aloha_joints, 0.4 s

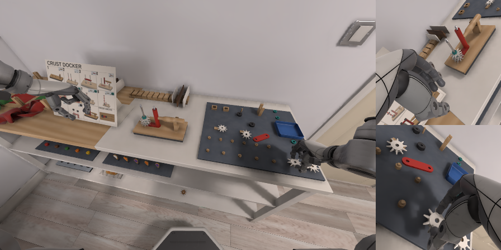R joints 102 112 -127 134 -135 42 -107, 407 -431 38, 0 0 -100, 98 -18 0, 15, tips 15 26 125, 18 67 128, 7 47 80, -11 43 71. L joints 117 107 -126 107 -55 43 145, 511 406 204, 0 0 -100, -78 62 0, 30, tips 15 -28 135, 26 -74 136, 7 -74 135, -11 -44 71. Torso joints 630. Base. Head 0 46. Camera 134 0 530, 70 0 -72, 0 -100 0
[2.037, 1.864, -2.202, 1.870, -0.953, 0.757, 2.523, 0.29, 0.015, -0.028, 0.135, 0.026, -0.074, 0.136, 0.007, -0.074, 0.135, -0.011, -0.044, 0.071, 1.785, 1.950, -2.220, 2.332, -2.351, 0.739, -1.872, 0.14, 0.015, 0.026, 0.125, 0.018, 0.067, 0.128, 0.007, 0.047, 0.080, -0.011, 0.043, 0.071, 0.630, 0.000, 0.000, 0.000, 0.002, 0.797]

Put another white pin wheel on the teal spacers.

[2.037, 1.864, -2.202, 1.871, -0.953, 0.757, 2.523, 0.29, 0.015, -0.028, 0.135, 0.026, -0.074, 0.136, 0.007, -0.074, 0.135, -0.011, -0.044, 0.071, 1.818, 1.999, -2.150, 2.349, -2.220, 0.798, -1.985, 0.00, 0.017, 0.034, 0.122, 0.020, 0.057, 0.123, 0.007, 0.047, 0.080, -0.011, 0.043, 0.070, 0.630, 0.000, 0.000, 0.000, 0.003, 0.797]
